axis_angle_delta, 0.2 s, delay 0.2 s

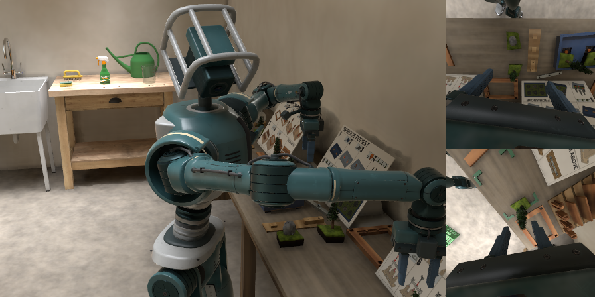R 593 -283 285, -1 1 -100, 99 16 0, 45. L 269 328 315, 0 0 -100, -29 96 0, 110. Base. Camera 491 -1229 877, -30 89 -34, 95 32 0

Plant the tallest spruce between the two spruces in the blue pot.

right position: 0.0 -1.4 0.4; rotation: -0.98 0.14 0.12 0.2
left position: 0.0 0.0 0.0
base: 0.0 0.0 0.0
